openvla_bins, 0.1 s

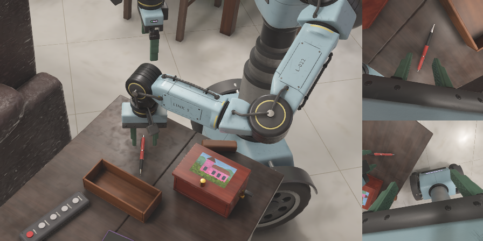R -85 -211 1225, -6 68 73, -24 -72 65, 110. L -98 53 1209, -6 68 73, -100 1 -9, 43. Camera 994, 6 -68 -73

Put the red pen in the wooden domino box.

128 128 128 128 128 128 255 127 129 130 128 130 130 99
